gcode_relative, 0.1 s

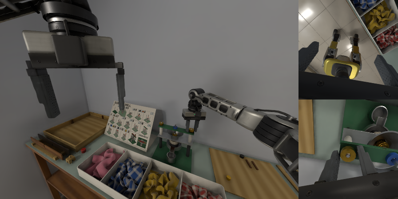R 533 -407 1051, 0 0 -100, 30 95 0, 35. L 341 31 1315, 0 0 -100, 0 -100 0, 110. Base. Camera 129 -27 1388, 91 -28 -30, -29 -96 0

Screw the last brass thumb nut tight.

T1 G91 G1 X0.0 Y0.0 Z0.0 A0.0 B0.0 C0.1 S0.1
